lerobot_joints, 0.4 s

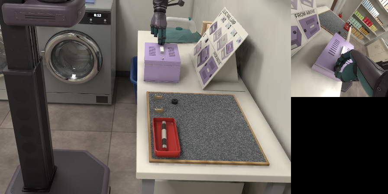R joints -35 71 10 68 143 -74 -24, 496 256 123, 1 0 -100, -7 -100 0, 18, tips 14 30 124, 24 63 125, 6 62 125, -11 43 56, -22 42 51. Torso joints 877. Base. Camera 369 -1260 685, 4 86 -50, 100 -1 5
{"j1.pos": -35.0, "j2.pos": 70.5, "j3.pos": 10.3, "j4.pos": 68.4, "j5.pos": 142.9, "j6.pos": -74.3, "j7.pos": -24.0, "grip.pos": 19, "thumb_x.pos": 14.4, "thumb_y.pos": 29.6, "thumb_z.pos": 124.0, "index_x.pos": 24.0, "index_y.pos": 62.7, "index_z.pos": 124.9, "middle_x.pos": 6.3, "middle_y.pos": 62.5, "middle_z.pos": 124.6, "ring_x.pos": -10.5, "ring_y.pos": 42.6, "ring_z.pos": 55.9, "little_x.pos": -21.8, "little_y.pos": 41.7, "little_z.pos": 51.0, "t1.pos": 877.5, "forward.pos": 0.0, "left.pos": 0.0, "turn_left.pos": 0.0}

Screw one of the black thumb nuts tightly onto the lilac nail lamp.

{"j1.pos": -15.7, "j2.pos": 82.2, "j3.pos": 36.5, "j4.pos": 51.3, "j5.pos": 149.0, "j6.pos": -91.9, "j7.pos": 19.1, "grip.pos": 3, "thumb_x.pos": 17.7, "thumb_y.pos": 43.8, "thumb_z.pos": 120.1, "index_x.pos": 22.5, "index_y.pos": 57.0, "index_z.pos": 122.9, "middle_x.pos": 6.0, "middle_y.pos": 57.9, "middle_z.pos": 122.4, "ring_x.pos": -10.6, "ring_y.pos": 42.6, "ring_z.pos": 55.8, "little_x.pos": -21.3, "little_y.pos": 41.6, "little_z.pos": 51.0, "t1.pos": 877.1, "forward.pos": 0.1, "left.pos": 0.0, "turn_left.pos": 0.0}
